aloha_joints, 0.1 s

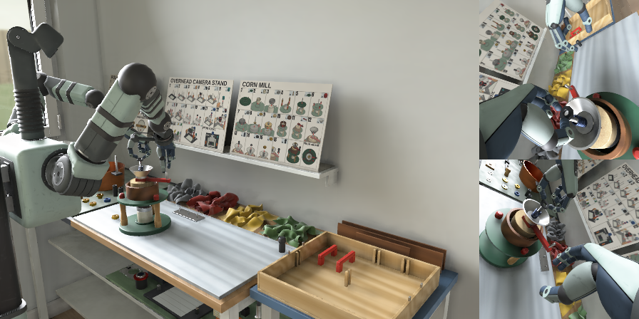R joints 161 31 34 127 21 -13 -38, 432 -98 283, 0 0 -100, 74 67 0, 39, tips 13 13 105, 20 65 106, 5 65 105, -8 34 55. L joints 146 35 52 121 36 -13 -43, 450 75 281, 0 0 -100, -71 70 0, 8, tips 14 -24 91, 15 -53 92, 5 -37 57, -8 -35 51. Torso joints 785. Base. Camera -376 -1211 657, 70 66 -25, 68 -73 -1
[2.555, 0.613, 0.916, 2.107, 0.631, -0.223, -0.750, 0.11, 0.014, -0.024, 0.091, 0.015, -0.053, 0.092, 0.005, -0.037, 0.057, -0.008, -0.035, 0.051, 2.806, 0.543, 0.598, 2.211, 0.375, -0.232, -0.663, 0.49, 0.013, 0.013, 0.105, 0.020, 0.065, 0.106, 0.005, 0.065, 0.105, -0.008, 0.034, 0.055, 0.785, 0.000, 0.000, 0.000]

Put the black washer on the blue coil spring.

[2.549, 0.614, 0.912, 2.112, 0.627, -0.212, -0.752, 0.06, 0.014, -0.026, 0.089, 0.015, -0.050, 0.090, 0.005, -0.037, 0.056, -0.008, -0.035, 0.051, 2.806, 0.543, 0.598, 2.212, 0.375, -0.231, -0.663, 0.49, 0.013, 0.013, 0.105, 0.020, 0.065, 0.106, 0.005, 0.065, 0.105, -0.008, 0.034, 0.055, 0.785, 0.000, 0.000, 0.000]
